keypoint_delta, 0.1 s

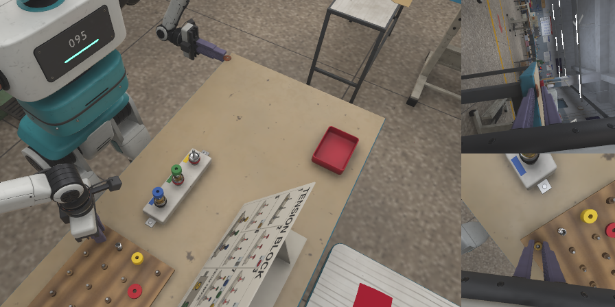R -302 891 355, 0 100 0, 31 0 -95, 18. L 0 920 1066, 86 0 -51, 0 -100 0, 16. Base. Camera 915, 3 83 56, 100 -3 0

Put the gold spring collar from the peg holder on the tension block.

R500500500502500496499500504 L503500498500501500499501500 B500500500
